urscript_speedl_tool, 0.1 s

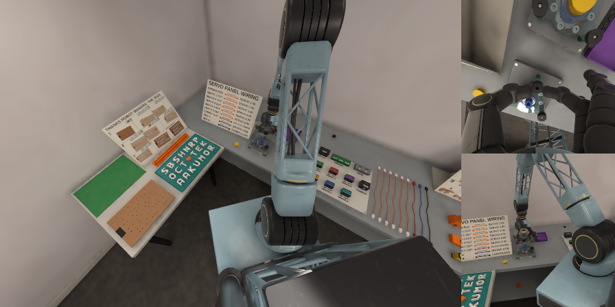R 242 782 700, 0 100 1, 98 0 -21, 16, tips 0 -22 158, 30 95 176, 0 17 160, -30 94 176. Base. Camera 872, 0 83 56, 100 0 0

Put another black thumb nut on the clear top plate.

speedl(in_tool([-0.019, 0.004, 0.016, 0.00, 0.00, 0.00]), a=5)
rq_move(252)
set_thumb([0.000, 0.000, 0.000])
set_index([0.000, 0.000, 0.000])
set_middle([0.000, 0.000, 0.000])
set_ring([0.000, 0.000, 0.000])
set_base([0.000, 0.000, 0.00])
